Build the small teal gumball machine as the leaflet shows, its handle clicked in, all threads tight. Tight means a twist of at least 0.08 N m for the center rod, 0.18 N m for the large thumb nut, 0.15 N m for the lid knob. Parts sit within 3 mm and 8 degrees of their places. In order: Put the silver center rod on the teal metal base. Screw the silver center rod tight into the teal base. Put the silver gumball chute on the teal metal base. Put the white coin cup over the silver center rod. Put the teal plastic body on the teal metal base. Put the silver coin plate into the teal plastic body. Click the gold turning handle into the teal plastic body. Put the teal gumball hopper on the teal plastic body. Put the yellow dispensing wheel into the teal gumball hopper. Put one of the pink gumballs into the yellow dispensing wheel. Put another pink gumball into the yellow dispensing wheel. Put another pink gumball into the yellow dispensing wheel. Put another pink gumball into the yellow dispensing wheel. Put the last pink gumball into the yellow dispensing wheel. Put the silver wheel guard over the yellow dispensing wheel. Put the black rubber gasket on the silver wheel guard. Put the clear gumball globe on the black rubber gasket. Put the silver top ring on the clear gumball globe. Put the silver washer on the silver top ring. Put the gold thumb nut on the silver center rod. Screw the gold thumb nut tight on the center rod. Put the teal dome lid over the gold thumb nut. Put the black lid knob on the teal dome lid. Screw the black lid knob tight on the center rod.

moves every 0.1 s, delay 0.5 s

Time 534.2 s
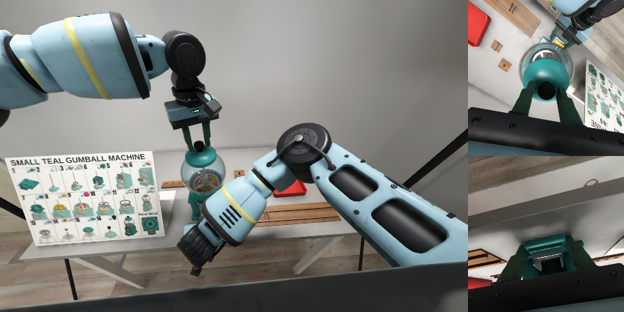C542 R478642314496582557400500493064e538552310 L477569336500600500423500436037e412515294

L500499499500471500500
L500500500500490500500
hold
L500500500
L500500500500500500477
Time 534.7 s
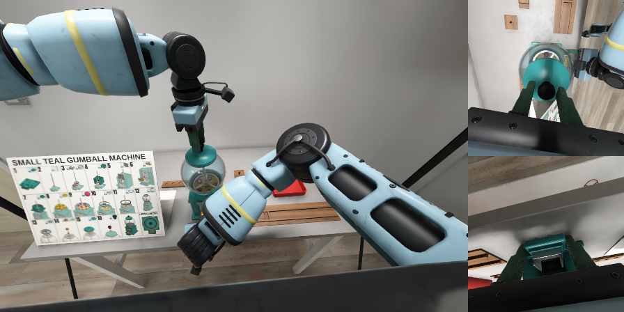C542 R478642315496582557400500493064e538553310 L477569337500600500516500401037e414510292

hold
hold
hold
hold
hold
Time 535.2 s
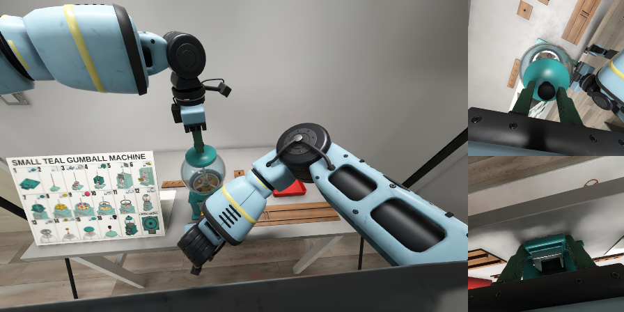C542 R478642315496582557400500493064e538553310 L477569337500600500525500403037e414510292

L500500500501509500500
L500500500501518500500
L500500500500527500500e498504501
L500500500500535500500
L500500500500539500500
L500500500500539500500
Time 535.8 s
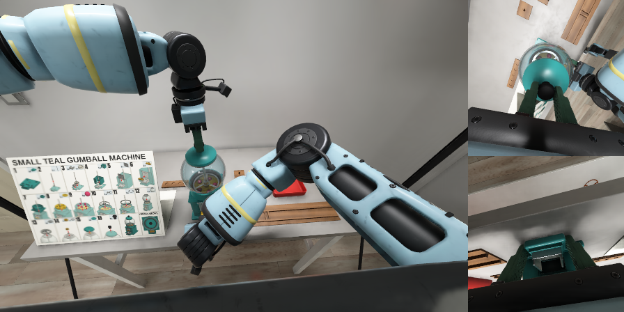C542 R478642315496582557400500493064e538553310 L477569337500600500520500402026e414510292

L500500500500539500500e498505502
L500500500500538500500
L500500501500538500500
L499500501500539499500
L499500501500539499500e498506502
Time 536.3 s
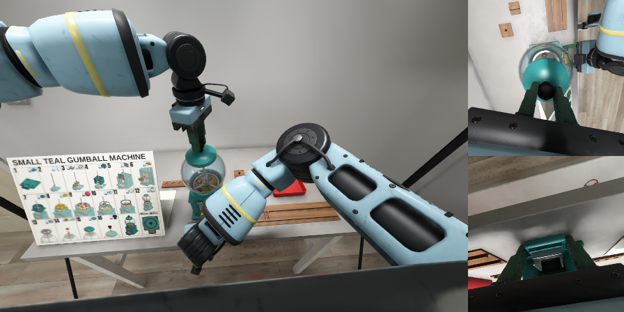C542 R478642315496582557400500493064e538553310 L477569336500600500451500413026e413514294

L500500501500539500500
L500500501500539500500
L500500501500539500500
L500500501500539500500e499504501
L500500501500539500500
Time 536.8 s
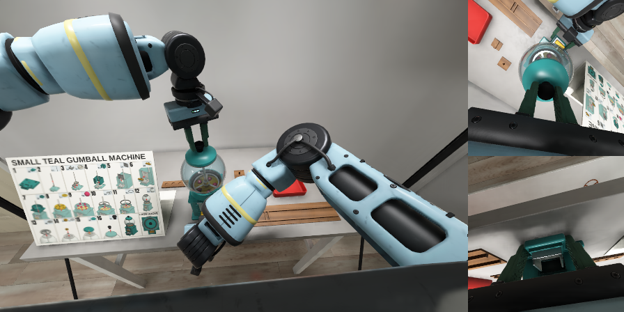C542 R478642315496582557400500493064e538553310 L477569336500600500405500469026e412517295

L500499501500539500500
L500499501500539500500
L500499501500538500500e499504501
L500500501500537499500
L500500501500531499500
